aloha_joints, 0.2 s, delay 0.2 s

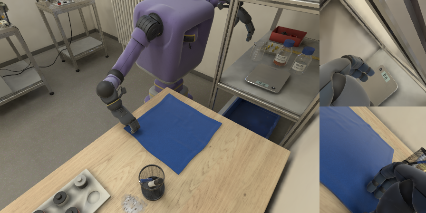R joints -10 42 59 98 63 -88 -31, 311 -644 916, 0 0 -100, 100 -2 0, 36, tips 16 13 106, 26 65 106, 7 65 106. L joints 120 6 -83 94 77 -96 87, 469 -46 1175, 0 0 -100, -100 0 0, 83, tips 17 11 104, 26 -92 107, 7 -92 107. Torso joints 325. Camera 771 -931 1553, -49 52 -70, 74 67 -3
[2.102, 0.097, -1.454, 1.640, 1.349, -1.680, 1.518, 1.00, 0.017, 0.011, 0.104, 0.026, -0.092, 0.107, 0.007, -0.092, 0.107, -0.180, 0.738, 1.028, 1.715, 1.102, -1.545, -0.541, 0.44, 0.016, 0.013, 0.106, 0.026, 0.065, 0.106, 0.007, 0.065, 0.106, 0.325]

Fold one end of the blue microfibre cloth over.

[2.103, 0.096, -1.452, 1.639, 1.350, -1.681, 1.518, 1.00, 0.017, 0.011, 0.104, 0.026, -0.092, 0.107, 0.007, -0.092, 0.107, -0.181, 0.740, 1.022, 1.707, 1.101, -1.549, -0.540, 0.28, 0.017, 0.021, 0.106, 0.026, 0.059, 0.107, 0.007, 0.059, 0.107, 0.325]
